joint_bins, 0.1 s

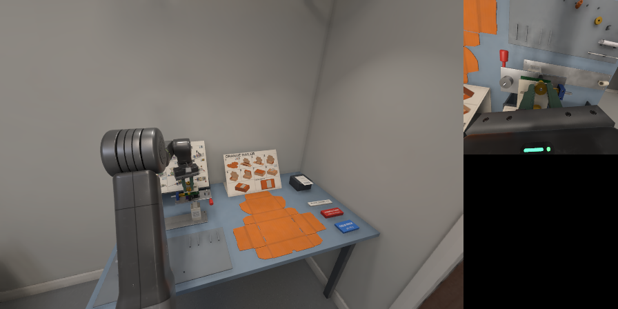R joints 25 38 63 0 79 164, 550 -298 236, 0 0 -100, 16 99 0, 24. Torso joints 416. Camera -97 -59 707, 71 -58 -40, -63 -78 0

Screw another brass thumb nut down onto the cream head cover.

128 128 128 128 128 128 91 128
